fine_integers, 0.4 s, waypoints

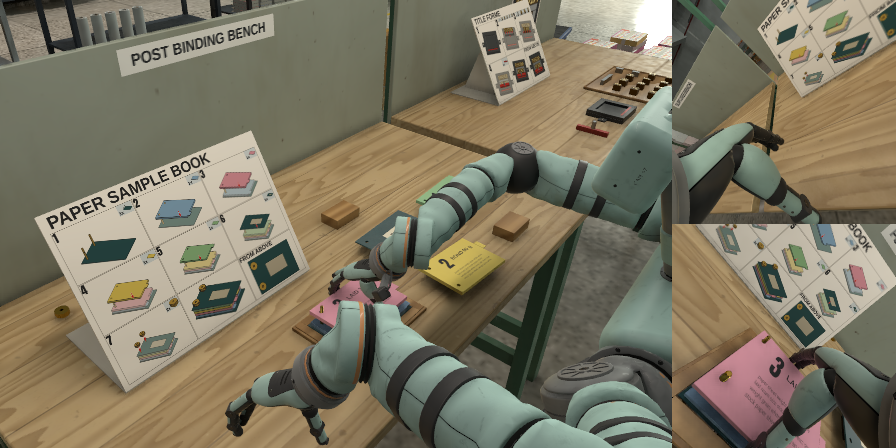R 552 126 41, -2 -4 -100, 100 -1 -2, 81, tips 13 -17 99, 18 97 99, 4 96 102. L 413 449 144, 0 0 -100, -88 -48 0, 81, tips 13 10 103, 18 -89 104, 3 -90 105. Base. Camera 95 729 711, 54 -64 -55, -76 -65 1
55183,12619,4082,22189,22044,-573,8060,1289,-1732,9937,1812,9701,9910,376,9609,10248,41333,44942,14397,27014,-15981,-16,8060,1276,1034,10331,1779,-8904,10426,344,-8953,10525,0,0,0

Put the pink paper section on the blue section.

55120,12595,2410,22186,22041,-559,8060,1091,-732,10237,1812,9201,10010,334,8847,10400,41330,44939,14399,27015,-15984,-9,8060,1276,1034,10331,1780,-8904,10426,344,-8953,10525,-2,10,0
